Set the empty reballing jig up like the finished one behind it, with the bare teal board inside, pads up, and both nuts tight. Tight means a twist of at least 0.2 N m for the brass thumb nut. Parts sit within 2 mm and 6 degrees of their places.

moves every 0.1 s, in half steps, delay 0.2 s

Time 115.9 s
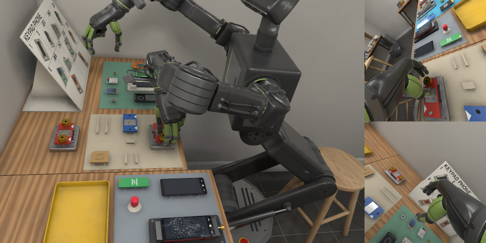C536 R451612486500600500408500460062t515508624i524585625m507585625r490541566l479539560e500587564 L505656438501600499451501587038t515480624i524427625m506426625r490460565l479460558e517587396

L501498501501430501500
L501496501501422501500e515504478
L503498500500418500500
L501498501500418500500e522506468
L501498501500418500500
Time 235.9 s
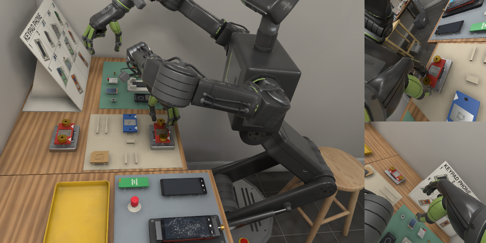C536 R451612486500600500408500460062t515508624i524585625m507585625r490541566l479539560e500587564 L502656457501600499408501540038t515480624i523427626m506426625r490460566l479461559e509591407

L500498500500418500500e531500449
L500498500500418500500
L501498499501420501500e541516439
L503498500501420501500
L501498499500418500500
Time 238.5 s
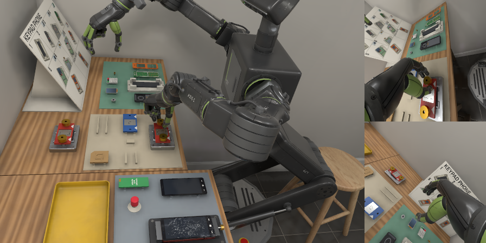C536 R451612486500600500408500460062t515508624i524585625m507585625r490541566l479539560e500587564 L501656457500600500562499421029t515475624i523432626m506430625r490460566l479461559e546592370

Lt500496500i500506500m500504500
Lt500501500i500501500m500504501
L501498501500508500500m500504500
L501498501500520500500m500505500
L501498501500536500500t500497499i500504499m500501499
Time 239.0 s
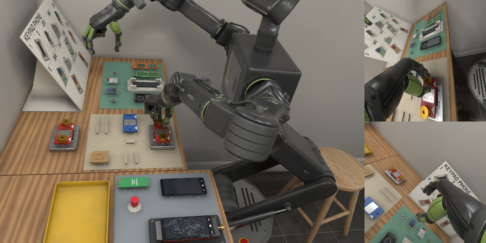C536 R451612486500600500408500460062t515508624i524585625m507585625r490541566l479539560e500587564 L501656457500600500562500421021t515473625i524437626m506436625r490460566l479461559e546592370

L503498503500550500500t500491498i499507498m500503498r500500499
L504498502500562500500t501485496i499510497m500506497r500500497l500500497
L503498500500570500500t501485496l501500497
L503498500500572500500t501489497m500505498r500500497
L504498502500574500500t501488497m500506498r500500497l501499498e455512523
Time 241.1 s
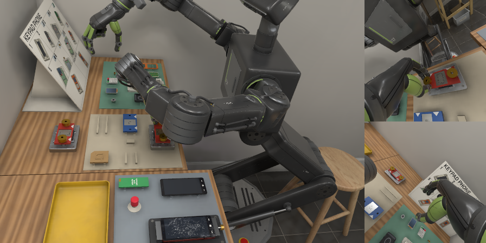C536 R451612486500600500408500460062t515508624i524585625m507585625r490541566l479539560e500587564 L502656458500600500408500461017t515471624i524438626m506439625r490458556l478458551e516602389

L501498499499544501500
L503498497499552501500
L503498497499558501500e478496538
L501498499499558501500
L501498499499558501500t504483495m500505498e483490535
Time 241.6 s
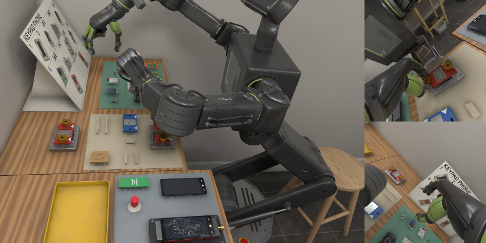C536 R451612486500600500408500460062t515508624i524585625m507585625r490541566l479539560e500587564 L502656458500600500400500496017t515471624i524438626m506440624r490458556l478458551e511602396

L503498497500558500500e490470537
L502498496500560500500e496452540
L502498496499560501500e498460535
L501498499499558501500e500462533
L500498497499554501500e501472527
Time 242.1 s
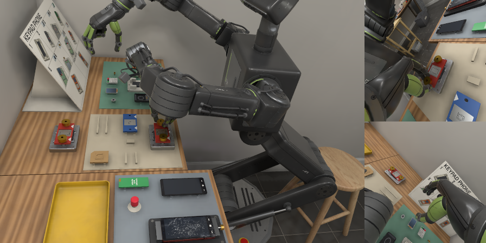C536 R451612486500600500408500460062t515508624i524585625m507585625r490541566l479539560e500587564 L502656458501600500413500550017t516471624i524438626m506440624r490458556l478458551e508596406

L500500497500550500500
L499500499500540500500
L499500499500528500500e498494507
L499500499500514503500
L499500499500504503500
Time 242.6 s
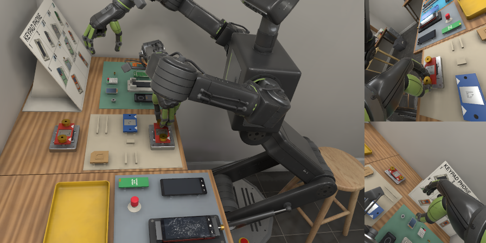C536 R451612486500600500408500460062t515508624i524585625m507585625r490541566l479539560e500587564 L502656457501600499447501585017t516471624i524438626m506440624r490458556l478458551e507591412

hold
hold
Lt501491497i499505498m500502499
Lt501500500i500501500m500501500
Lt500502500i500498500m500498500
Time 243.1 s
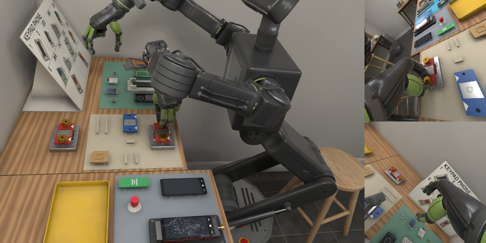C536 R451612486500600500408500460062t515508624i524585625m507585625r490541566l479539560e500587564 L502656457500600499453501588017t516471624i524438626m506440624r490458556l478458551e507590413

Lt500504500i500496500m500496500
Lt500509500i500488499m500488500r500501502l500501501
Lt500510500m500487500r500503503l500502504
L504498502500500500500t500504500m500491500r500502506l500501503
Li500499500m500497500r500501504l501501505
L501498501500492500500r500500503l500500503
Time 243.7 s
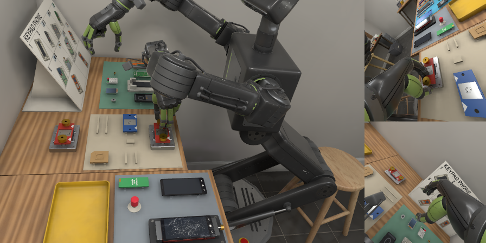C536 R451612486500600500408500460062t515508624i524585625m507585625r490541566l479539560e500587564 L502656457500600499453501588036t515480624i524428625m506429625r490459558l478459552e507590413

L500498500500476500500r500500502l500500503
L501498499500458500500r500500502l500500502
L503498500500442500500m500501501r500500502e506504483
L503498500501430501500r500500502
L501498499501422501500r500500502l500500501e512502469
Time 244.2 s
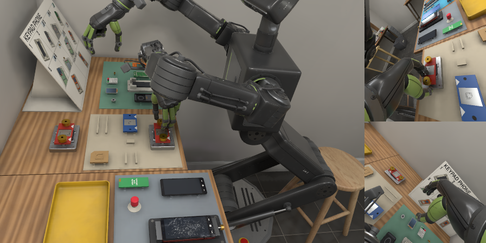C536 R451612486500600500408500460062t515508624i524585625m507585625r490541566l479539560e500586564 L502656457500600499439501579038t516480624i524427625m506426625r490460563l478460558e507591411

L500498500500418500500
L500496500500418500500l501501501e518502461
L501498501500420500500
L501498501500418500500e530500450
L503498500501418501500
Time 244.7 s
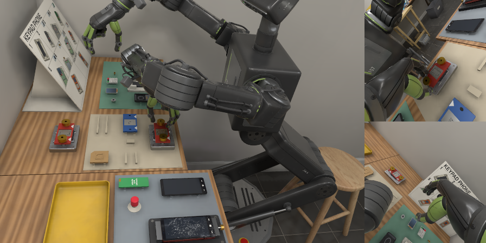C536 R451612486500600500408500460062t515508624i524585625m507585625r490541566l479539560e500587564 L502656457500600499403500525038t516480624i524427625m506427626r490460566l478460559e511591403

L503498500500418503500
L503498500500418500500e543518438
L501498501500418500500
L501498501501418501500
L501496501501418501500
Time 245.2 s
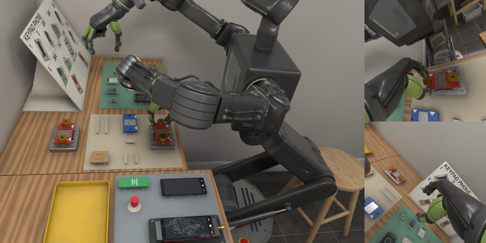C536 R451612486500600500408500460062t515508624i524585625m507585625r490541566l479539560e500587564 L502656457500600499418500443038t516480624i524427625m506427626r490460566l479461560e521593388

L500498500500420500500
L500498500500418500500
L501498501500418500500
L501496501499418501500e550494472
L501496501499420501500e542496477
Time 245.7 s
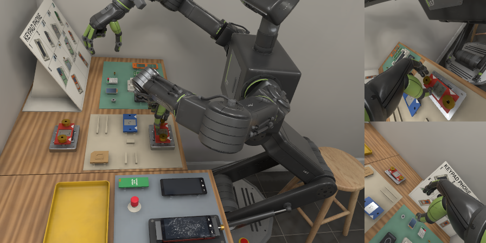C536 R451612486500600500408500460062t515508624i524585625m507585625r490541566l479539560e500587564 L501656457500600499481499402038t516480624i524427625m506427626r490460566l479461560e536594375

L503498503501424501500
L503498503501438501500e520488495
L501498501500452500500e506504495
L500498500500466500500e499510496
hold
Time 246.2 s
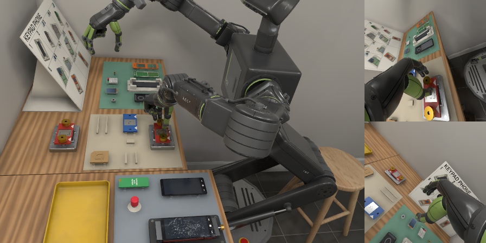C536 R451612486500600500408500460062t515508624i524585625m507585625r490541566l479539560e500587564 L501656457500600500549500413038t516480624i524427625m506427626r490460566l479461560e546591370

hold
L503498503
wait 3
Lt499495500i500505500m500506500
hold
Li500505500m500506500
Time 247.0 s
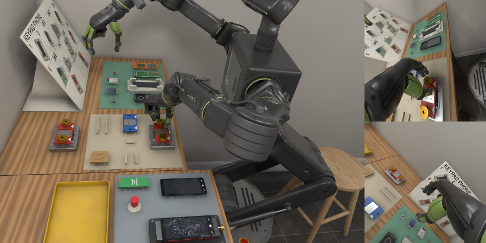C536 R451612486500600500408500460062t515508624i524585625m507585625r490541566l479539560e500587564 L501656457500600500562500421038t516480624i524427625m506427626r490460566l479461560e546592370

Lt500496500i500505500m500506499
Lt500496500i500505500m500506500
Lt500496500i500505500m500506500
Lt500496500i500505500m500505500
Lt500501500i500505500m500500499
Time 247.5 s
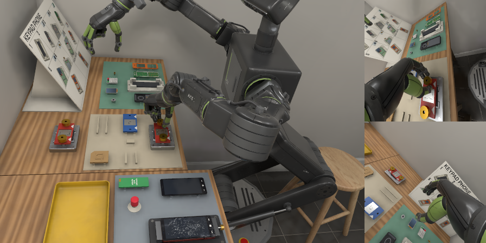C536 R451612486500600500408500460062t515508624i524585625m507585625r490541566l479539560e500587564 L501656457500600500562500421023t515473624i524435625m506437625r490460566l479461560e546592370

L501498501500504500500t501495499i499502499m500503498
L501498501500514500500t501487496i499505498m500507497r500499498l500499498
L503498500500528500500t502484496i499506498r500500497l500500497
L503498500500542500500t501486496i499506498
L504498502500552500500t501486496i499508497m499507497r500500497l501500497
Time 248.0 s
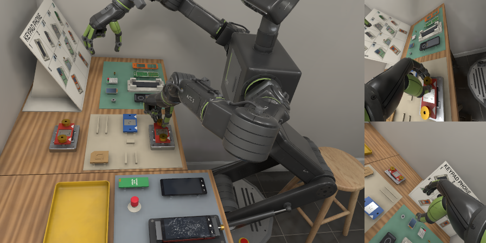C536 R451612486500600500408500460062t515508624i524585625m507585625r490541566l479539560e500587564 L501656457500600500558500418019t515472624i524437625m507439625r490460565l479461559e546592370

L504498502500554500500m499508497r500500497
L504498502500552500500t501485495i499510497m499509496l501499498
L504498502499554499500t501483495i498510497m500510496r500500497l500500498
L504498502499548499500t501482494i498511497l500500498
L504498502500536500500r500499497l500500498e478502512
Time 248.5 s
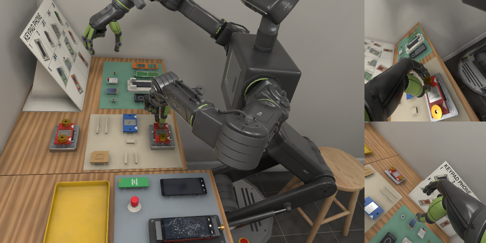C536 R451612486500600500408500460062t515508624i524585625m507585625r490541566l479539560e500587564 L501656457500600500521500402017t516470624i524437625m506439625r490460561l479461555e542598370

L504498502500522500500l500499498
hold
hold
Lt501481494r499499499l500499499
hold
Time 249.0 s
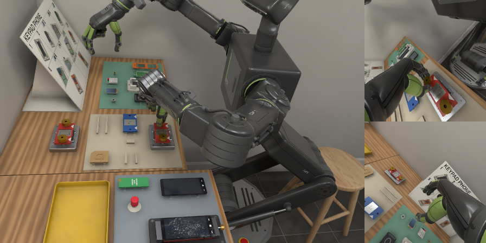C536 R451612486500600500408500460062t515508624i524585625m507585625r490541566l479539560e500587564 L501656457500600500488500401017t515470624i524438625m507440625r490459557l479460552e537599372

hold
L506498500499510501500r500498499
L504498499499524501500
L504498499497538500500
L504498499497550500500
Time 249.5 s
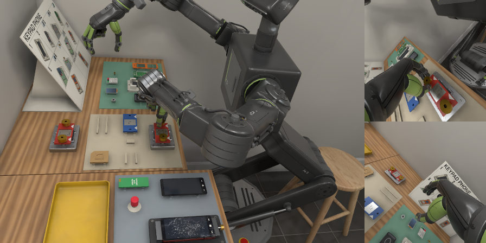C536 R451612486500600500408500460062t515508624i524585625m507585625r490541566l479539560e500587564 L501656457500600500487500401017t514470624i524438625m507440625r490458556l478459551e536599372

L504498499499556499500e460502530
L504498499499554499500
L504498499497542500500
L504498499497528500500
L504498499499516501500
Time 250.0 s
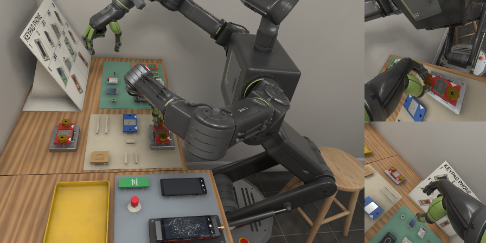C536 R451612486500600500408500460062t515508624i524585625m507585625r490541566l479539560e500587564 L501656458500600500448500415017t514470624i524438625m507439625r490457556l478459551e527601379

hold
hold
L503498497499510499500
L503498497499522499500t503481494
L503498497497538500500e475496526
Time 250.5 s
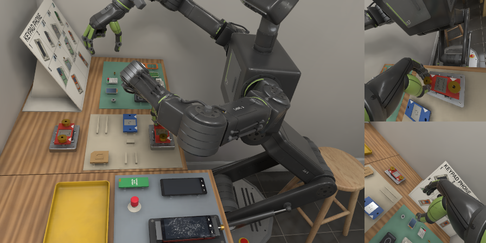C536 R451612486500600500408500460062t515508624i524585625m507585625r490541566l479539560e500587564 L502656458500600500433500426017t514470624i524438625m507440625r490457556l478459551e524601381

L503498497497550500500
L504498499497554500500
L504498499499554501500e469496537
L503498497499544501500
L503498497499530501500
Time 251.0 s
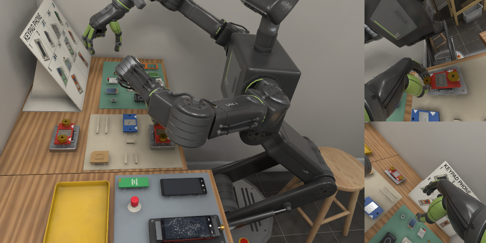C536 R451612486500600500408500460062t515508624i524585625m507585625r490541566l479539560e500587564 L502656458501600500411501455017t514470624i524438625m507440625r490457556l478459551e517602388

L503498497497516500500
hold
hold
L503498497497510503500
L503498497497522503500
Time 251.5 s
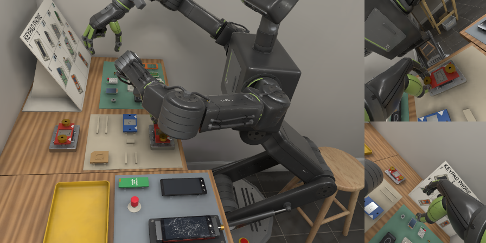C536 R451612486500600500408500460062t515508624i524585625m507585625r490541566l479539560e500586565 L502656458501600500403501478017t515471624i524438625m507440625r490457556l478459551e514602393

L503498497499538501500
L502498496499550501500e482494533
L502498496499554501500
L502498496497552500500
L500498497497542500500e487494526
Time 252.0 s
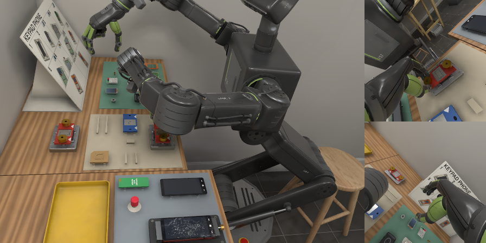C536 R451612486500600500408500460062t515508624i524585625m507585625r490541566l479539560e500587564 L502656458501600501400501499017t515471624i524438625m507440625r490457556l478459551e511601398

L500498497499530501500e494484520
hold
L500498497499504501500
hold
hold
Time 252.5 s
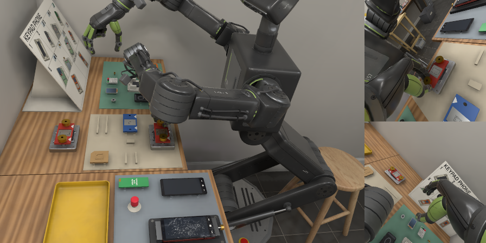C536 R451612486500600500408500460062t515508624i524585625m507585625r490541566l479539560e500587564 L502656458501600500407501537017t515471624i524438625m507440625r490457556l478459551e508600403

L500498497499510501500e500484508
L500498497499524501500e500472517
L500498497499538501500e501466524
L500498497499548501500e502466528
L500498497499554501500
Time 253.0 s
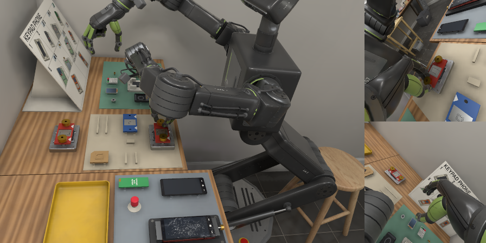C536 R451612486500600500408500460062t515508624i524585625m507585625r490541566l479539560e500586564 L502656458501600500411501545017t515471624i524438625m507440625r490457556l478459551e508597405

L500498497499554501500t503480494m499508497e498478521
L500498497500542503500e504468518
L500498497500530503500
L500498497499516501500
hold
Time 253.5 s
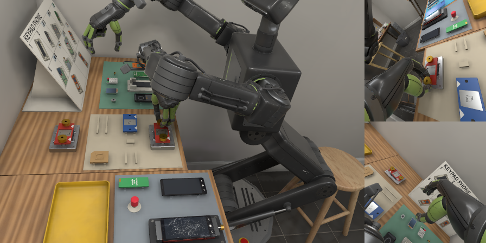C536 R451612486500600500408500460062t515508624i524585625m507585625r490541566l479539560e500586564 L502656457500600500440500580017t515471624i524438625m506441625r490457556l478459551e508589412

L499498499
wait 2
Lt500490497i499505498m500503498
Lt499500500i500501500m500501500
Lt500502500i500498500m500498500
L500498497t500504500i500496500m500496500
Lt500509500i500489500m500486500r500501502l500501501
Lt500510500m500486500r500503503l501503503
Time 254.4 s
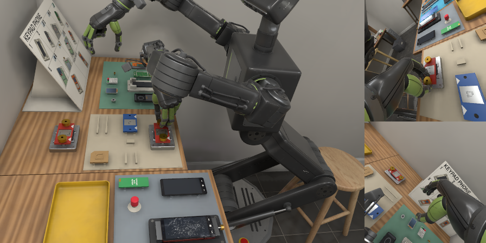C536 R451612486500600500408500460062t515508624i524585625m507585625r490541566l479539560e500587564 L502656457500600499446501584019t515473625i524437626m506440626r490457556l478459551e508589413

Lt500505500i500494500m500491500r500501505l500502505
Lt499500500r500501503
Lt500498500r500500502l500500503
Lt500498500r500499503
Lr500499504l501500502
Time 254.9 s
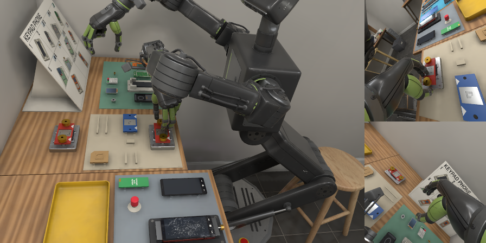C536 R451612486500600500408500460062t515508624i524585625m507585625r490541566l479539560e500587564 L502656457500600499445501584040t515481624i524427626m506426625r490459560l478461555e508589412

hold
Lr500500502l500500502
Lr500501501l500500502
hold
L501498501500492500500r500501501
L501498501500478500500r500501501
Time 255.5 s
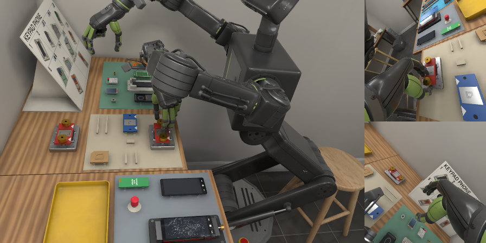C536 R451612486500600500408500460062t515508624i524585625m507585625r490541566l479539560e500587564 L502656457500600499445501584038t515479624i523427625m506426625r490459565l479461559e508589412

L503498500500462500500e505498490
L501498499500446500500
L500498500500434500500e509502478
L501498501501428501500
L501498501501426501500e515502464
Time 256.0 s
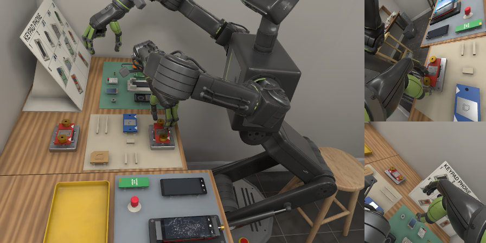C536 R451612486500600500408500460062t515508624i524585625m507585625r490541566l479539560e500587564 L502656457500600499420501561038t515479624i523427625m506426625r490460566l479461560e509589411

L503498500500424500500
L503498500500422500500e522502457
L503500500500424500500
L501498501501424501500e529520443
L500498500501424501500
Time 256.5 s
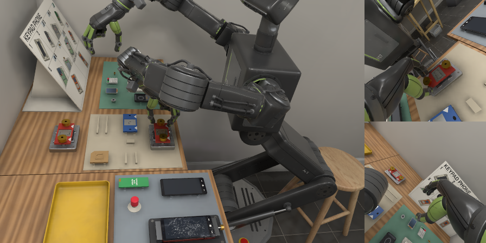C536 R451612486500600500408500460062t515508624i524585625m507585625r490541566l479539560e500587564 L502656457500600499400500493038t515479624i523427625m506426625r490460566l479461560e513589401

L501498499500424500500
L503498500500424500500e544518442
L503498500501424501500
L500498500501424501500
L500498500500424500500e554492458
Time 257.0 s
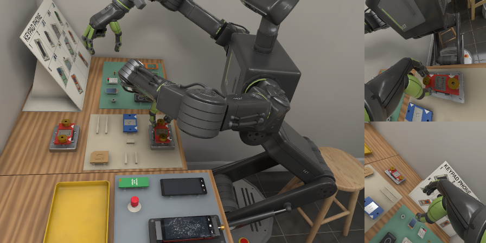C536 R451612486500600500408500460062t515508624i524585625m507585625r490541566l479539560e500587564 L502657457500600499431500428038t515479624i523427625m506426625r490460566l479461560e523594385

L501498501500424500500
L501498501499422501500e553502463
L503498500500424500500
L503496500501426501500e543498476
L503496503500430500500e533498483
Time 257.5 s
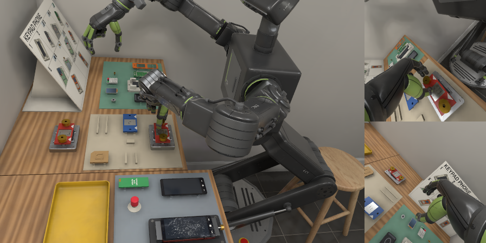C536 R451612486500600500408500460062t515508624i524585625m507585625r490541566l479539560e500587564 L501657457500600499496499400038t515479624i523427625m506426625r490460566l479461560e538594374

L501496504500442500500e520502489
L500498503500454500500e512508492
L500496503501468501500
hold
hold
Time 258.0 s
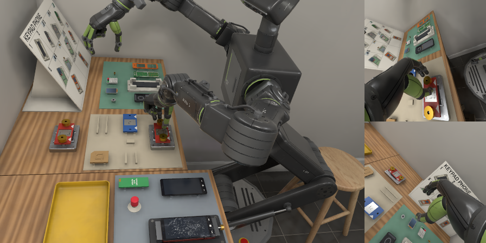C536 R451612486500600500408500460062t515508624i524585625m507585625r490541566l479539560e500587564 L501656457500600500549500413038t515479624i523427625m506426625r490460566l479461560e545594369

hold
Lt500495500i500505500m501505500
hold
Lt500495500i500505500m500505500
Lt500496500i500505500m500505500
Lt500496500i500505500m500505500
